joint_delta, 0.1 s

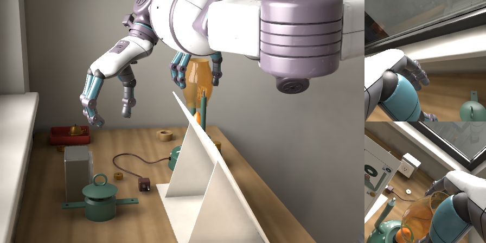R joints 27 47 -2 140 47 -97 28, 509 -279 263, 0 0 -100, 98 20 0, 81, tips 22 7 154, 34 109 155, 9 109 154. L joints 101 30 -88 101 50 -102 107, 749 74 272, 0 0 -100, -76 -65 0, 61, tips 21 -17 153, 33 -99 155, 9 -99 154. Torso joints 525. Base. Camera 724 1145 598, -11 -95 -30, -99 11 3

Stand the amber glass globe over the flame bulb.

R489499500500493508497485t502529498i499487500m500484498 L500500500500500500500501t500500500i500500500m500500500 B500500500
